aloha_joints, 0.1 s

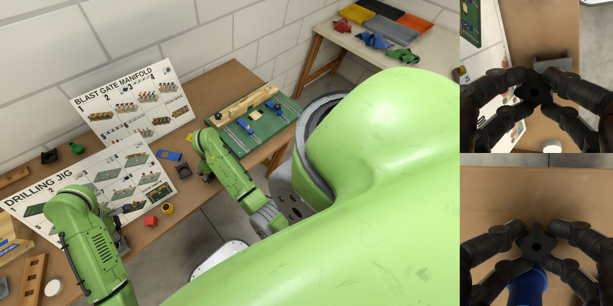R joints 0 -22 38 85 136 126 43, 407 -198 36, 0 0 -100, -5 100 0, 18, tips 19 -16 146, 18 18 146, -18 11 144, -18 -11 144. L joints -6 -31 58 83 118 141 119, 406 193 116, 2 12 -99, -99 17 0, 11, tips 18 12 145, 18 -14 146, -18 -10 145, -18 12 146. Torso joints 846. Base. Camera 85 -41 816, 40 -31 -86, -61 -79 0
[-0.109, -0.541, 1.017, 1.445, 2.057, 2.460, 2.080, 0.09, 0.018, 0.012, 0.145, 0.018, -0.014, 0.146, -0.018, -0.010, 0.145, -0.018, 0.012, 0.146, 0.000, -0.383, 0.667, 1.480, 2.367, 2.194, 0.745, 0.14, 0.019, -0.016, 0.146, 0.018, 0.018, 0.146, -0.018, 0.011, 0.144, -0.018, -0.011, 0.144, 0.846, 0.000, 0.000, 0.000]

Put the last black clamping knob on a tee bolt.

[-0.103, -0.532, 1.000, 1.454, 2.027, 2.499, 2.188, 0.00, 0.018, 0.008, 0.143, 0.019, 0.001, 0.139, -0.017, -0.007, 0.144, -0.016, 0.003, 0.142, -0.001, -0.438, 0.801, 1.493, 2.261, 2.356, 0.623, 0.03, 0.018, -0.008, 0.143, 0.018, 0.004, 0.140, -0.018, 0.007, 0.142, -0.018, -0.007, 0.143, 0.847, 0.000, 0.000, 0.000]
